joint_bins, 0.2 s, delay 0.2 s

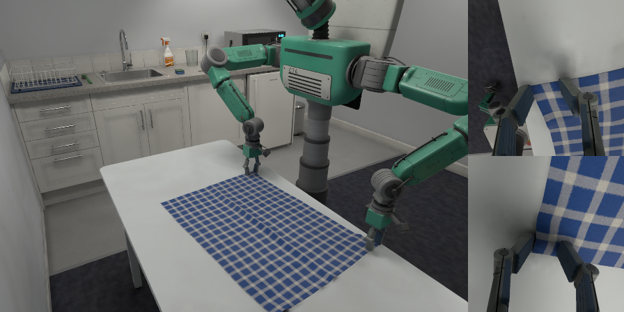R joints 95 2 41 112 -110 -44 23, 325 -63 12, 3 0 -100, 100 6 3, 34. L joints 100 94 37 115 -114 -51 127, 261 553 12, 2 0 -100, 99 12 2, 35. Torso joints 373. Base. Camera 1056 1046 715, -45 -78 -43, -86 50 -1

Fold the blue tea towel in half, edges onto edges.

127 128 128 130 124 127 133 12 128 131 128 129 127 128 126 35 128 128 128 128
